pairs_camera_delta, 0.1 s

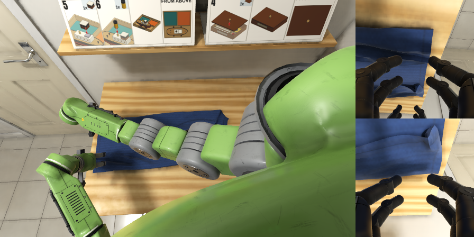R -366 -3 841, -3 9 100, -100 4 -4, 37, tips 18 -27 146, 18 27 147, -18 27 146, -18 -27 147. L -362 180 747, -3 13 99, -99 9 -5, 39, tips 19 28 147, 18 -27 147, -18 -27 147, -18 27 147. Base. Camera 1616, 0 -46 -89

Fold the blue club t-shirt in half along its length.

R: position x=-14 y=+9 z=+16 rotation rx=+0.5 ry=-0.6 rz=-1.4 grip=-1 thumb thumb_x=+0 thumb_y=+1 thumb_z=+0 index index_x=+0 index_y=+0 index_z=+0 middle middle_x=+0 middle_y=+0 middle_z=+0 ring ring_x=+0 ring_y=+0 ring_z=+0 | L: position x=+0 y=+7 z=+15 rotation rx=+0.5 ry=+0.1 rz=+0.0 grip=+1 thumb thumb_x=+0 thumb_y=+0 thumb_z=+0 index index_x=+0 index_y=+0 index_z=-1 middle middle_x=+0 middle_y=-1 middle_z=-1 ring ring_x=+0 ring_y=+1 ring_z=+0 | base forward=+0 left=+0 turn_left=+0.0
